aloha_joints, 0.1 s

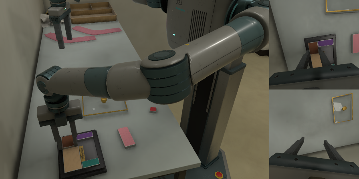R joints 78 80 -67 122 -86 101 -92, 445 -456 1014, -1 1 -100, 71 70 0, 90. L joints 88 7 -106 73 -87 74 -44, 662 -26 842, 0 1 -100, -94 35 0, 40. Torso joints 706. Base. Camera 820 553 1465, -50 -64 -58, -79 61 0
[1.536, 0.114, -1.856, 1.276, -1.525, 1.287, -0.766, 0.32, 1.354, 1.389, -1.162, 2.136, -1.495, 1.756, -1.607, 0.70, 0.706, 0.000, 0.000, 0.000]

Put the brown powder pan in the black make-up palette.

[1.535, 0.111, -1.856, 1.275, -1.524, 1.288, -0.764, 0.27, 1.354, 1.389, -1.162, 2.135, -1.495, 1.756, -1.607, 0.70, 0.706, 0.000, 0.000, 0.000]
